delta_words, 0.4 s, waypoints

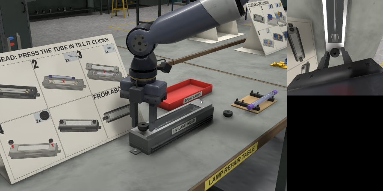R -2 393 779, 0 100 0, 89 0 -46, 39. Base. Camera 1316, 0 37 93, 100 0 0

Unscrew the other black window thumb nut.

R down 1 cw 49 B500500500
